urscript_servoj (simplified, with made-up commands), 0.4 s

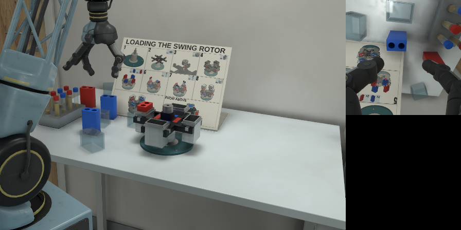R joints -2 23 42 99 -19 60 -66, 596 375 177, 9 4 -100, -44 90 0, 65, tips 0 -45 176, 30 123 159, 0 43 178, -30 122 159. Torso joints 321. Base. Camera -213 -663 514, 70 61 -36, 67 -74 3
servoj([-0.0416, 0.3970, 0.7401, 1.7203, -0.3332, 1.0486, -1.1441])
rq_move(146)
set_thumb([0.000, -0.045, 0.176])
set_index([0.030, 0.123, 0.159])
set_middle([0.000, 0.043, 0.178])
set_ring([-0.030, 0.122, 0.159])
set_torso([0.321])
set_base([0.000, 0.000, 0.0000])

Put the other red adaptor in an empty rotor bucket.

servoj([-0.1917, 0.5709, 0.7351, 1.5130, -0.4048, 1.2012, -1.0775])
rq_move(145)
set_thumb([0.000, -0.046, 0.176])
set_index([0.030, 0.125, 0.156])
set_middle([0.000, 0.044, 0.178])
set_ring([-0.030, 0.126, 0.156])
set_torso([0.322])
